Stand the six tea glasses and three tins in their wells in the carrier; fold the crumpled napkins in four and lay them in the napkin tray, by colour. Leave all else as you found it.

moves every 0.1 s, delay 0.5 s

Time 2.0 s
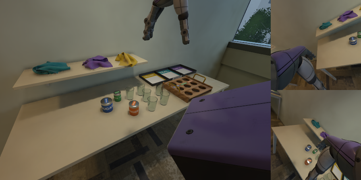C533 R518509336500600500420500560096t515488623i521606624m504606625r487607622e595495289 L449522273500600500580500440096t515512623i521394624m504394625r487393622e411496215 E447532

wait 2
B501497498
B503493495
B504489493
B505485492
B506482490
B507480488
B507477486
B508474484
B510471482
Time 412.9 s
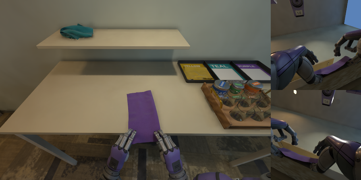C546 R522621300463509593496400508034t515525624i524574625m506573624r490540564e591587251 L494621300545509589496600492042t515480624i524423625m506423625r490460566e439603203 E500546

R500498498t500501500i500499500m500500501r500500501 L499497498t500498500i500503500m500502500
Rt500505499i500496500m500497500r500500499 Lt500501500m500502500r500500501
Rt500495501i500500501m500499501r500500501 L500500499t500498500
Lt500493499i500503499m500504499r500499498
Lt500501500i500499500m500501500r500500501
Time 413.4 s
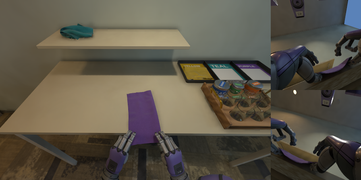C546 R522619297463509593496400508032t515526624i524572625m506573625r490540566e593586250 L493619298545509589496600492033t515476624i524428625m506427625r490460565e438602201 E500546

Li500499500r500500501
hold
R500503501 L500503498
R501506503t500502500i500497500m500498500 L500506496t500499500i500501500m500501500
R501505503t500505500i500493500m500495500 L501505497t500496500i500504500m500505500
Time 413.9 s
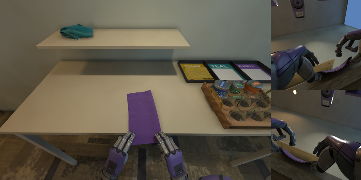C546 R522618297463509593497400508032t515524624i524571626m506571625r490540566e593586250 L493618297545509589496600492027t516473624i524431625m506431625r490460565e438601200 E500546

R500502501m500495500
Rt500504500i500493500m500495500 L500500500t500496500i500504500m500505500
Rt500504500i500493500m500495500 Li500504500m500505500
Rt500504500i500493500m500495500 Lt499497500i500504500m500505500
Rt500504500i500493499m500494500 Lt499497500i500504500m500505500
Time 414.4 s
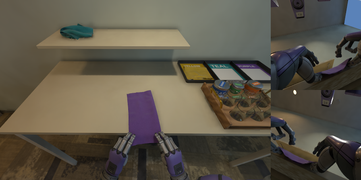C546 R522620298463509593497400508030t515525624i524569626m506570625r490540566e592586250 L493620296545509589496600492031t515476624i524430625m506431625r490460566e438601200 E500546

Rt500504500i500493499m500494500 Lt500497500i500504500m500505500
Rt500504500i500494500m500494500 Lt500497500i500504500m500505500
Rt500504500i500495500m500494500 Lt500497500i500504500m500505500
Rt500505500i500494499m500494500 Lt500496500i500505500m500505500
Rt500505500m500494500 Lt500496500i500505500m500505500
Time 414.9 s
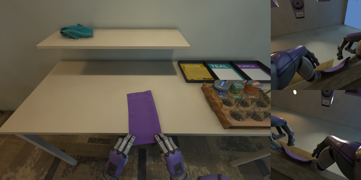C546 R522620298463509593497400508011t515532624i524556626m506560626r490540566e592587250 L493620296545509589496600492016t515470624i524438625m506440625r490460566e438601200 E500546

Rt500505500m500494500 Lt500496500i500505500m500505500
Rt500507499m500495499 Lt500496500i500505500m500505500
Rt500506499i499498499m500497498 Lt500496501i500505500m500504500
Rt501510497i498496498m499495497r500500499 Lt500495500i500506499
Rt501514495i498494498m499493496r500500497 Lt500493500
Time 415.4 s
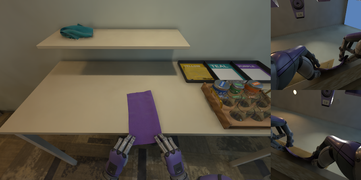C546 R522620298463509593497400508000t515537625i525549625m506552626r490540566e592587250 L493620296545509589496600492005t515466624i524444625m506447625r490460566e438601200 E500546

Rt502517494i498494498m499492496 Lt500491499
Rr500500497 Lt500491497i498503499m499505497r500500499
Rr500500497 Lt501486495i497506498m499508496r500500497
Lt501483494i497508497m499510495
Rr500500497 Lr500500497
